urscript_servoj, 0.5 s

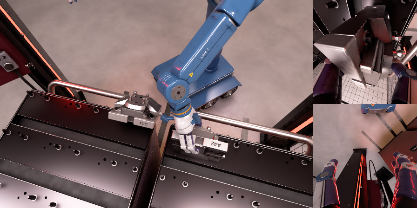R joints 134 0 61 0 -73 -90, 660 -225 189, 0 0 -100, 0 100 0, 126, tips 0 -75 146, 12 74 147, -12 74 147. L joints 138 43 70 -69 -64 41, 535 659 115, -8 50 -86, -77 -58 -26, 64, tips 0 60 145, 12 -21 147, -12 -21 147. Torso joints 755. Camera 710 801 815, -17 -42 -89, -87 48 -6
servoj([2.3454, 0.0001, 1.0600, 0.0000, -1.2695, -1.5710]) # right
rq_move(0) # right
set_thumb([0.000, -0.075, 0.146]) # right
set_index([0.012, 0.074, 0.147]) # right
set_middle([-0.012, 0.074, 0.147]) # right
servoj([2.4044, 0.7563, 1.2140, -1.1964, -1.1104, 0.7119]) # left
rq_move(126) # left
set_thumb([0.000, 0.060, 0.145]) # left
set_index([0.012, -0.021, 0.147]) # left
set_middle([-0.012, -0.021, 0.147]) # left
set_torso([0.755])

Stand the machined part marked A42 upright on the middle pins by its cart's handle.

servoj([2.3364, -0.0057, 1.0455, 0.0017, -1.2765, -1.5674]) # right
servoj([2.3893, 0.7524, 1.1956, -1.1855, -1.1034, 0.7001]) # left
rq_move(255) # left
set_thumb([0.000, -0.022, 0.141]) # left
set_index([0.012, -0.007, 0.154]) # left
set_middle([-0.012, -0.007, 0.153]) # left
